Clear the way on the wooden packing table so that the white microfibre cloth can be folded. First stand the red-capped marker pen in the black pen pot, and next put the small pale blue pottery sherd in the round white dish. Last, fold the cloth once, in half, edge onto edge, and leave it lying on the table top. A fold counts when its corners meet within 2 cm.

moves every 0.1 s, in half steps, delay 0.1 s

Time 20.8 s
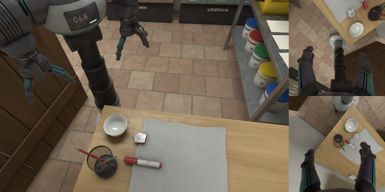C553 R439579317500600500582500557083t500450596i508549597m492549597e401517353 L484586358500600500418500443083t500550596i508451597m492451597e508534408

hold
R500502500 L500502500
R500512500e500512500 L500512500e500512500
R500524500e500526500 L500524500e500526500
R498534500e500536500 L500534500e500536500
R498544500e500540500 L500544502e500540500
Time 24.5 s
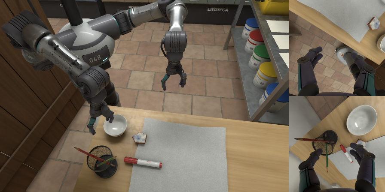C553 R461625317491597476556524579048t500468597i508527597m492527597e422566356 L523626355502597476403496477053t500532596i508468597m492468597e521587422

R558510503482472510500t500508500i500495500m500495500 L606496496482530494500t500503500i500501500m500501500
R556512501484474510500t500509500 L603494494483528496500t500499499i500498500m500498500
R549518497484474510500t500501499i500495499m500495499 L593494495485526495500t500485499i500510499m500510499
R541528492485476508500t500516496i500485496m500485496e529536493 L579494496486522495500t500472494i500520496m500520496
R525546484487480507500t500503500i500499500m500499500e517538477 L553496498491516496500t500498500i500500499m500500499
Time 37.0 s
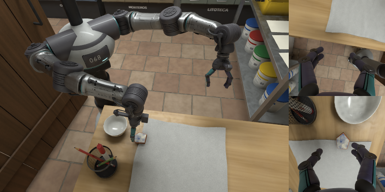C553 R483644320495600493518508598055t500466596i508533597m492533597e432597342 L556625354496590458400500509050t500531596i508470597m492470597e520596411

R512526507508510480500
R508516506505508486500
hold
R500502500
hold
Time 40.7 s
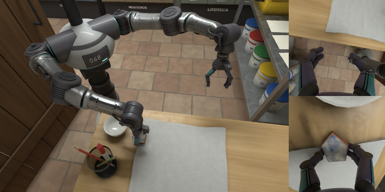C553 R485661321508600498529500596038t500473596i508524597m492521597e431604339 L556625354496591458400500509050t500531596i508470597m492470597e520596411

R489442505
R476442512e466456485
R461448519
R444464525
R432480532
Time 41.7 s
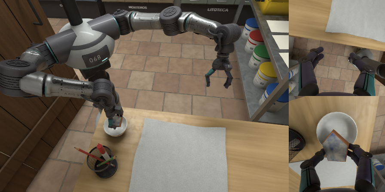C553 R463646332509600498529500596036t500475596i508523597m492520596e408584333 L556625354496590458400500509050t500531596i508470597m492470597e520596411

R495500503e493506496
R498500500
hold
R500500500
R500508500
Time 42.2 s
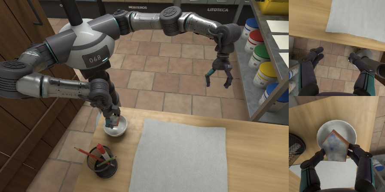C553 R461647333508600498529500596036t500475596i508523597m492520596e406585332 L556625354496590458400500509050t500531596i508470597m492470597e520596411

R500518500
R500530500
R500538502
R500538502
R498532500
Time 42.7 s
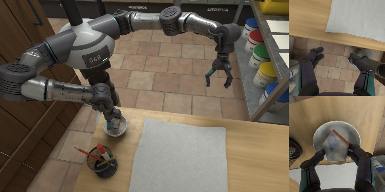C553 R462653333508600498529500596036t500475596i508523597m492520596e408587332 L556625354496591458400500509050t500531596i508470597m492470597e520596411

R498522500
R500514500t500508499i500494499m500494499
Rt500503500i500498500m500498500
Rt500499500i500501500m500501500
hold
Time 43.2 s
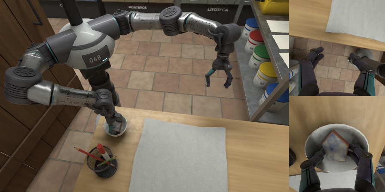C553 R461659333508600498529500596037t500474596i508523597m492521597e409590331 L556625354496591458400500509050t500531596i508470597m492470597e520596411

Rt500499500i500501500m500501500
Ri500501500m500501500
Rt500498500i500502500m500502500
hold
Rt500499500
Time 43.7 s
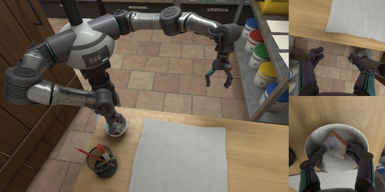C553 R461659333508600498529500596042t500471596i508525597m492523597e409590331 L556625354496591458400500509050t500531596i508470597m492470597e520596411

Rt500501500
Ri500502500
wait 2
R498490500i500502500
R500476502t500502500i500499500
R507462503t500503500i500497500m500498500
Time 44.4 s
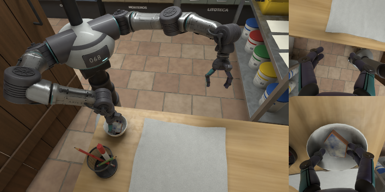C553 R461657333508600498529500596042t500472596i508527597m492524597e409589331 L556625354496591458400500509050t500531596i508470597m492470597e520596411

R517456502500498502500t500507499i500494499m500495499
R540460505501494504500t500501500i500499500m500501500
R563470508501492506500m500502500
R580484510502490508500
R587496513502490508500t500499500
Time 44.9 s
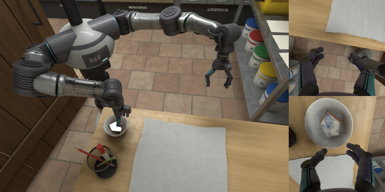C553 R472648334505600499525500597037t500475596i508524597m492523596e415587335 L556625354496591458400500509050t500531596i508470597m492470597e520596411

R581510512501492506500
R568520509501494504500
R549520507500496502500
R530516505500498500500
R515510501
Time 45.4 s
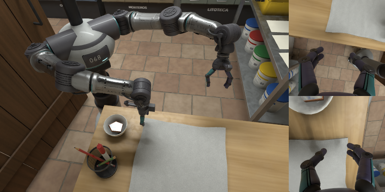C553 R490652337500600501519499598038t500475596i508524597m492524596e436597346 L556625354496591458400500509050t500531596i508470597m492470597e520596411

hold
hold
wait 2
R500518498500498500500 Lt500498500i500501500m500501500
R500536498 Lt500496500i500502500m500502500
R500542500 Lt500486498i500510499m500510499
